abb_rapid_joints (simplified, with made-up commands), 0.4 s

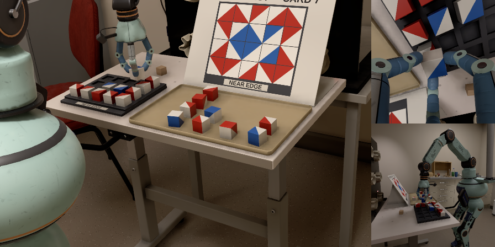R joints -14 46 92 -4 35 -18, 509 138 809, 0 -1 -100, 82 58 0, 35, tips 0 -26 146, 21 12 147, -23 13 146. Torso joints 281. Base. Camera -538 -780 1312, 72 52 -45, 55 -83 -9
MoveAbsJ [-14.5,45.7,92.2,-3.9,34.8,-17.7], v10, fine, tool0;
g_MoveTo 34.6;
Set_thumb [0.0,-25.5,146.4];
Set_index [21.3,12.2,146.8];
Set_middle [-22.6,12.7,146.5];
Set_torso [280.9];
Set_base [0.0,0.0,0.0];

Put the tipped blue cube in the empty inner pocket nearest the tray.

MoveAbsJ [-17.0,47.8,90.2,-3.7,34.4,-24.8], v80, fine, tool0;
g_MoveTo 19.8;
Set_thumb [0.0,-21.6,145.0];
Set_index [15.1,8.8,144.4];
Set_middle [-17.0,9.7,144.3];
Set_base [-0.2,0.1,0.0];
